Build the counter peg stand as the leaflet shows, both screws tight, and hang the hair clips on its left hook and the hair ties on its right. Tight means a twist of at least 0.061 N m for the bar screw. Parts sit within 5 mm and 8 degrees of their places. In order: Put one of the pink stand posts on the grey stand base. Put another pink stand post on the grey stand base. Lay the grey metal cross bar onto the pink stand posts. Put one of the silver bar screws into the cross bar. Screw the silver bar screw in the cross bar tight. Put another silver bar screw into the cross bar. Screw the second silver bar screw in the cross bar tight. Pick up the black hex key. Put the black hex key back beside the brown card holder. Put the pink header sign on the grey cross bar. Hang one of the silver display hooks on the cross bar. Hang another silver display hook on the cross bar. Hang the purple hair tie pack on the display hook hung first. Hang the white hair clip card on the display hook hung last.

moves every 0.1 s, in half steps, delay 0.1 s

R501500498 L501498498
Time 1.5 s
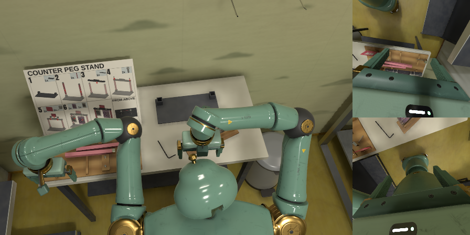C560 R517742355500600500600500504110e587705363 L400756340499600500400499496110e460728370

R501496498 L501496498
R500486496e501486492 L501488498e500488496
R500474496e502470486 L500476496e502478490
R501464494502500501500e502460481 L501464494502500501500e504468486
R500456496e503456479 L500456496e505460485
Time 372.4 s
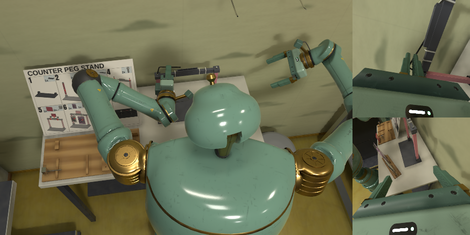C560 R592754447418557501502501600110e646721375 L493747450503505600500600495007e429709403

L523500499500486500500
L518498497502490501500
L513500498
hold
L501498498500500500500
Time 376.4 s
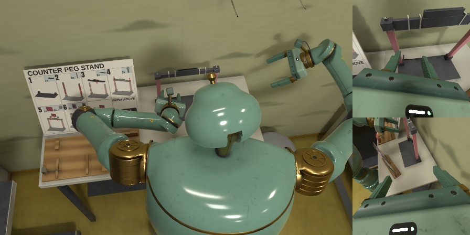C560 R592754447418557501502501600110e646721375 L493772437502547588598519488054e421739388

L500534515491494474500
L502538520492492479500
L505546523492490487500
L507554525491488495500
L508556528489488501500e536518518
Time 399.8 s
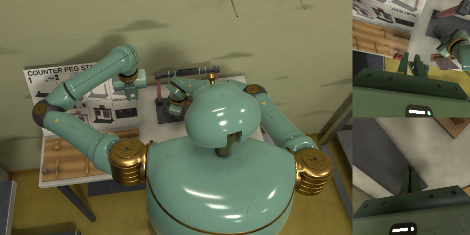C560 R501800426500600501471501404004e565723399 L460744413500600500599500512016e401712377

R512434468488510513500
R513432473484512516500
R514432475481514519500
R515432478481514521500
R516434482481514521500
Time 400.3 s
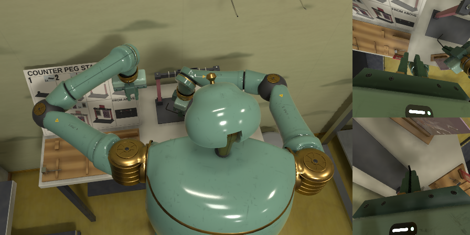C560 R504782418487599491463487408004e580716403 L460744413500600500599500512016e401712377

R516438484481514521500
R517444485481514519500
R517450486481514519500
R514460488481514521500
R512470487481514521500
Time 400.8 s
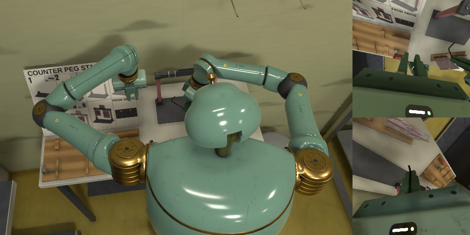C560 R509766414467592478456464418004e596716403 L460744413500600500599500512016e401712377

R512474489483514520500
R512476489483514520500
R512476489483514520500
R511478491481514519500
R511478491483514522500
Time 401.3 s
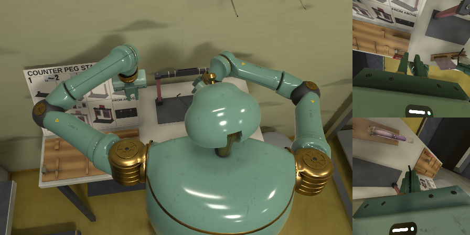C560 R512759411447579470454443431004e608723399 L460744413500600500599500512016e401712377

R511478491483514522500e533542475
R513480493483514520500
R513480493481514519500
R511482493483514520500
R511482493483514520500
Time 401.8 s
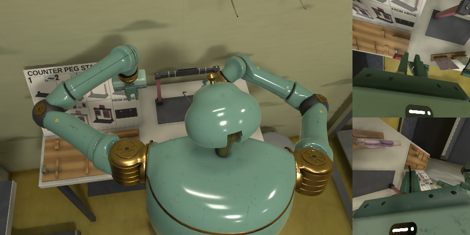C560 R515754410429562467459425448004e616733393 L460744413500600500599500512016e401712377

R511482493483514522500
R508484494483514522500
R508486494483514520500
R508486494483514520500
R506486494483514522500
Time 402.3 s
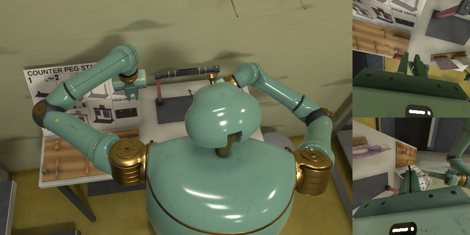C560 R518749408415542469468411466004e623742384 L460744413500600500599500512016e401712377

R506488494483514522500
R504490493483514520500
R502490492483514520500
R500492494481514519500
R500494494483514520500
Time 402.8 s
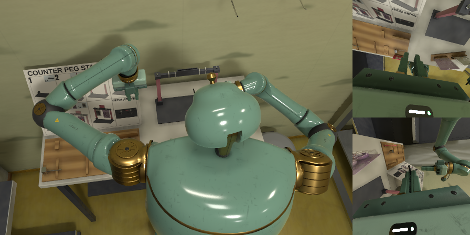C560 R519746407405520477483403485004e626752375 L460744413500600500599500512016e401712377

R498496493486514519500
R499498491486512517500
R500498494489508513500
R501500496493506508500
R501500498
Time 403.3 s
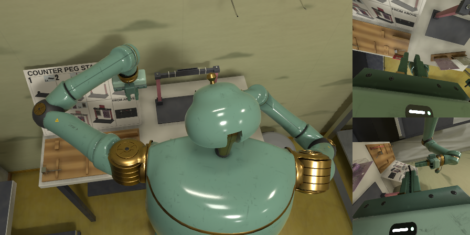C560 R519745405401502486498400499004e626760365 L460744413500600500599500512016e401712377

R501500498499500502500
hold
hold
L512494502500500500505
L527488502
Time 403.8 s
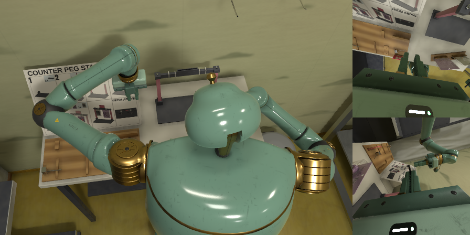C560 R519746405401500487500400500004e626761364 L460744413500600500599500512016e401712377

L542484505e525480535
L558480508500500500497
L572478510
L581482509
L585486510
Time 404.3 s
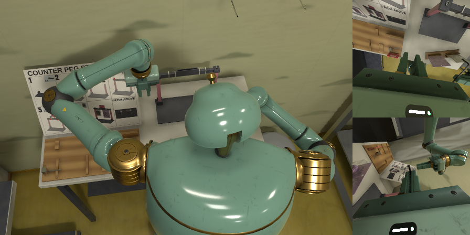C560 R519746405401500487500400500004e626761364 L473740415500600500599500512018e410707388

L587490511
L587492511
L587496511
L589500511
L587504511
